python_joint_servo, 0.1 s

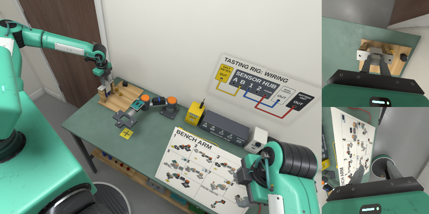R joints 144 79 -122 113 -73 106 -93, 441 -459 367, -1 0 -100, -81 -59 1, 70. L joints 111 67 -124 107 -87 74 -36, 534 411 147, 1 1 -100, 96 27 1, 26. Torso joints 696. Base. Camera 140 -346 880, 52 39 -76, 69 -72 10
right.servo_j([2.510, 1.385, -2.136, 1.981, -1.277, 1.844, -1.616])
right.gripper.move(0.070)
left.servo_j([1.938, 1.169, -2.160, 1.876, -1.519, 1.288, -0.634])
left.gripper.move(0.026)
torso.move(0.696)
base.move(0.000, 0.000, 0.000)

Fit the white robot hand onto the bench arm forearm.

right.servo_j([2.511, 1.387, -2.135, 1.982, -1.277, 1.845, -1.616])
left.servo_j([2.007, 1.182, -2.109, 1.888, -1.468, 1.394, -0.631])
left.gripper.move(0.000)
